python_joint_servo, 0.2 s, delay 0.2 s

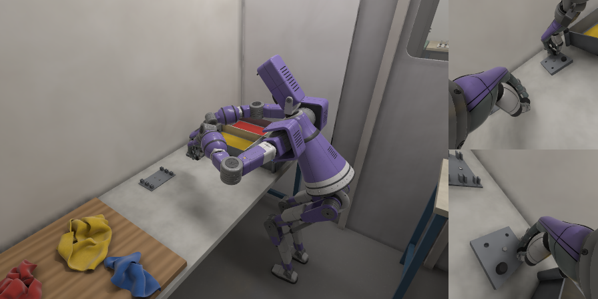R joints 118 -6 -95 44 71 -51 33, 681 132 837, 0 0 -100, 90 43 0, 10, tips 15 35 124, 22 60 125, 4 61 125, -13 54 122. L joints 98 80 -56 119 69 -71 38, 503 323 931, -1 0 -100, -100 4 1, 11, tips 15 -33 124, 22 -60 125, 4 -59 126, -13 -54 122. Torso joints 327. Base. Camera -372 1278 1760, 50 -69 -52, -82 -57 -2
right.servo_j([2.065, -0.111, -1.656, 0.768, 1.233, -0.884, 0.573])
right.gripper.move(0.010)
right.move_thumb(0.015, 0.035, 0.124)
right.move_index(0.022, 0.060, 0.125)
right.move_middle(0.004, 0.061, 0.125)
right.move_ring(-0.013, 0.054, 0.122)
left.servo_j([1.716, 1.393, -0.976, 2.085, 1.211, -1.238, 0.658])
left.gripper.move(0.011)
left.move_thumb(0.015, -0.033, 0.124)
left.move_index(0.022, -0.060, 0.125)
left.move_middle(0.004, -0.059, 0.126)
left.move_ring(-0.013, -0.054, 0.122)
torso.move(0.327)
base.move(0.000, 0.000, 0.000)

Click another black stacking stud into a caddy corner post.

right.servo_j([2.091, -0.103, -1.637, 0.785, 1.241, -0.914, 0.571])
right.gripper.move(0.000)
right.move_thumb(0.018, 0.059, 0.113)
right.move_index(0.020, 0.044, 0.119)
right.move_middle(0.005, 0.051, 0.121)
left.gripper.move(0.000)
left.move_thumb(0.018, -0.052, 0.118)
left.move_index(0.020, -0.049, 0.121)
left.move_middle(0.004, -0.052, 0.122)
